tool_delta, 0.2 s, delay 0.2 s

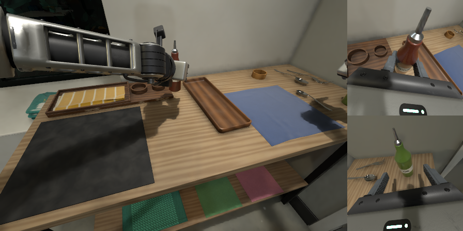R 611 229 437, 76 50 41, 47 0 -88, 93. L 6 219 477, 26 50 83, 95 0 -30, 41. Base. Camera 1138, 0 64 77, 100 0 0

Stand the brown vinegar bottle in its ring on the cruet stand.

R500500500 L514453531512500493490
